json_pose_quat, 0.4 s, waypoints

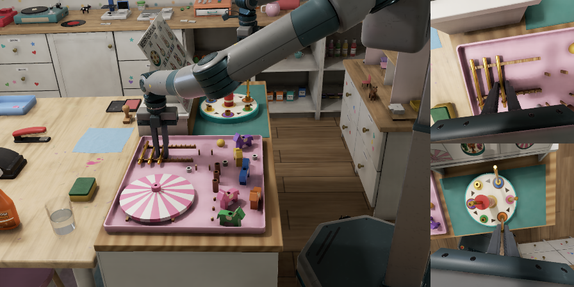R 610 -90 939, 0 0 -100, 24 -97 0, 9. L 669 406 783, 0 0 -100, -87 -49 0, 18. Base. Camera -224 1376 1570, 49 -71 -50, -84 -54 -5
{"right": {"position": [0.610, -0.090, 0.939], "rotation": [0.000, 0.993, 0.122, 0.000], "gripper": 0.009}, "left": {"position": [0.669, 0.406, 0.783], "rotation": [0.001, -0.862, 0.507, 0.001], "gripper": 0.018}, "base": [0.000, 0.000, 0.000]}

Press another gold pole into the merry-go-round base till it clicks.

{"right": {"position": [0.609, -0.089, 0.931], "gripper": 0.000}, "left": {"rotation": [0.002, -0.862, 0.507, 0.001]}}
